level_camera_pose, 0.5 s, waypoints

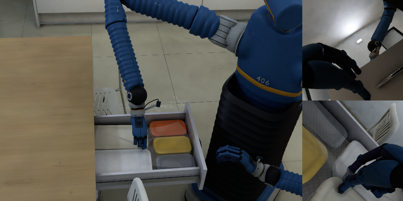R 25 1363 1152, 0 100 1, 12 1 -99, 0, tips 16 32 144, 21 49 139, 6 39 67, -10 36 58. L 368 1357 1094, -92 31 23, 30 95 -7, 35, tips 15 -16 144, 23 -67 142, 6 -67 142, -10 -67 138. Camera 1431, 4 69 73, 100 -5 0
R506841538500600501512501401000t500500500i500500500m500500500r500500500 L592839523408531523530595493035t500500500i500500500m500500500r500500500

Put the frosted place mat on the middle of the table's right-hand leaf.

R504816538500600500512500401000t500532495i498479490m500498500 L592839523408531523530595493036t500501500
